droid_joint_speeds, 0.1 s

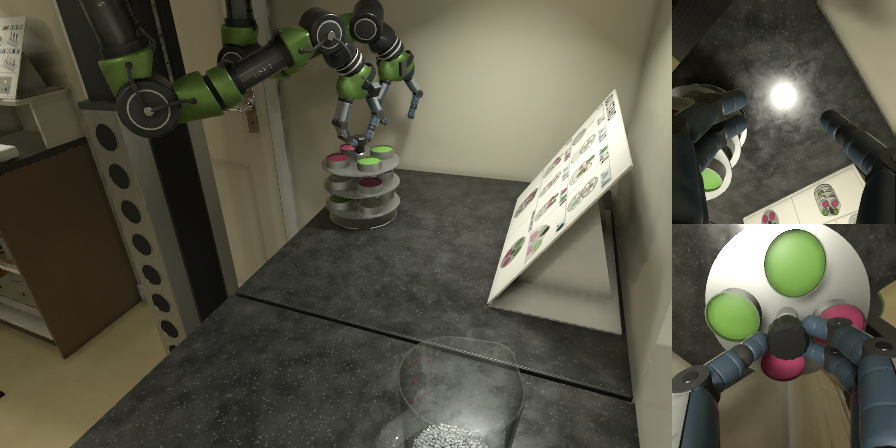R joints -45 1 110 8 -71 168, 391 108 1049, 1 0 -100, -55 -83 -1, 25, tips 0 -20 145, 12 23 146, -12 22 147. L joints 6 -14 125 -24 -78 -143, 410 300 1045, 0 0 -100, 71 70 0, 60, tips 0 39 145, 12 -38 146, -12 -38 147. Torso joints 816. Base. Camera 771 -762 1353, -41 78 -48, 90 43 -7

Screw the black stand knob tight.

[0.00, 0.00, 0.00, 0.00, 0.00, 0.00, 0.76, 0.000, -0.016, 0.001, 0.000, 0.018, 0.000, 0.000, 0.018, 0.000, 0.00, 0.00, 0.00, 0.00, 0.00, 0.00, 0.52, 0.000, 0.000, 0.000, 0.000, 0.000, 0.000, 0.000, 0.000, 0.000, 0.000, 0.000, 0.000, 0.00]
